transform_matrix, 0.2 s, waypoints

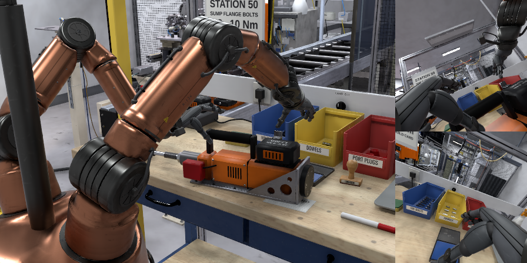R 686 -193 203, 26 42 -87, 94 -32 13, 81, tips 13 -10 103, 18 89 104, 3 90 105, -11 90 102. L 540 -28 195, 66 -48 -57, -69 -12 -71, 81, tips 13 10 103, 18 -89 104, 3 -89 105, -11 -90 102. Camera -472 -811 619, 72 61 -33, 63 -77 -4
right matrix: 0.225 0.939 0.259 0.686 0.849 -0.320 0.421 -0.193 0.478 0.125 -0.869 0.203; gripper: 0.081; thumb: 0.013 -0.010 0.103; index: 0.018 0.089 0.104; middle: 0.003 0.090 0.105; ring: -0.011 0.090 0.102
left matrix: -0.276 -0.694 0.664 0.540 -0.869 -0.116 -0.482 -0.028 0.412 -0.710 -0.571 0.195; gripper: 0.081; thumb: 0.013 0.010 0.103; index: 0.018 -0.089 0.104; middle: 0.003 -0.089 0.105; ring: -0.011 -0.090 0.102

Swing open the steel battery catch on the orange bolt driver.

right matrix: 0.226 0.939 0.259 0.683 0.849 -0.320 0.421 -0.195 0.478 0.125 -0.869 0.198
left matrix: -0.276 -0.695 0.664 0.543 -0.868 -0.116 -0.482 -0.030 0.413 -0.710 -0.571 0.192; thumb: 0.013 0.008 0.104; index: 0.018 -0.086 0.105; middle: 0.003 -0.086 0.105; ring: -0.011 -0.087 0.102
